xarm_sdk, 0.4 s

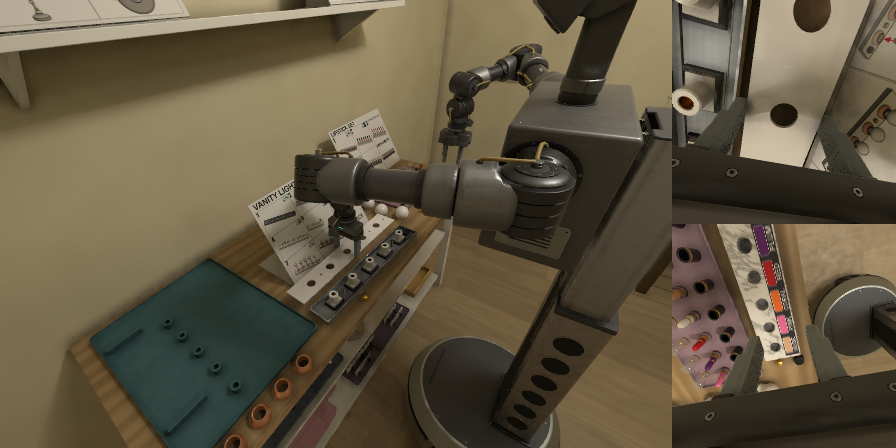R 374 -421 181, 0 0 -100, -100 4 0, 45. L 524 127 49, 0 0 -100, 100 -6 0, 75. Base. Camera 65 755 722, 50 -63 -59, -81 -58 -7
right.set_servo_cartesian([373.6, -421.4, 180.8, -179.8, 0.1, -92.3])
right.set_gripper_position(347)
left.set_servo_cartesian([524.2, 127.4, 49.3, 179.9, -0.1, 86.3])
left.set_gripper_position(576)
base.move(0.0, 0.0, 0.0)

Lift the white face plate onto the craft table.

right.set_servo_cartesian([373.4, -421.1, 181.0, -179.8, 0.1, -92.3])
left.set_servo_cartesian([525.0, 127.5, 41.4, 179.7, -0.1, 86.3])
left.set_gripper_position(532)
